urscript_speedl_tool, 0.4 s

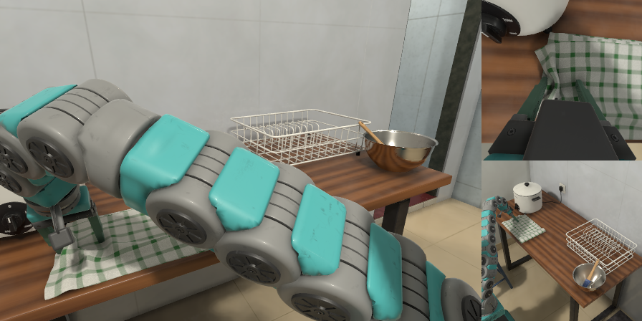R -308 323 446, -17 88 44, 90 -4 43, 58. Camera 341, 0 34 94, 100 1 0

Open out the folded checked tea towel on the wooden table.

speedl(in_tool([0.000, 0.022, 0.001, 0.01, 0.00, 0.00]), a=5)
rq_move(1)
